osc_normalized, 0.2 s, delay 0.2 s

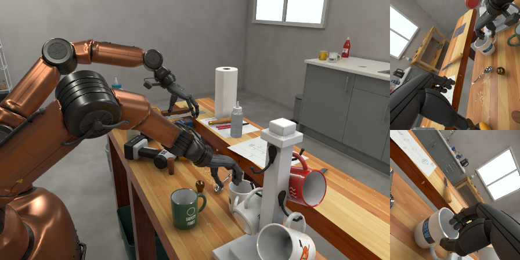R 632 -151 111, 23 -12 -97, 96 -13 24, 27, tips 12 19 104, 17 59 105, 3 59 105, -11 59 102. L 610 140 232, 0 0 -100, -76 65 0, 81, tips 13 10 103, 18 -89 104, 3 -89 105, -11 -90 102. Camera 230 -792 597, 39 84 -39, 91 -42 -1

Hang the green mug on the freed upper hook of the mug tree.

[-0.206, -0.023, 0.119, 0.033, 0.010, -0.208, 0.32, 0.000, 0.000, 0.000, 0.000, 0.000, 0.000, 0.000, 0.000, 0.000, 0.000, 0.000, 0.000, 0.000, 0.000, 0.000, 0.000, 0.000, 0.000, -1.00, 0.000, 0.000, 0.000, 0.000, 0.000, 0.000, 0.000, 0.000, 0.000, 0.000, 0.000, 0.000]
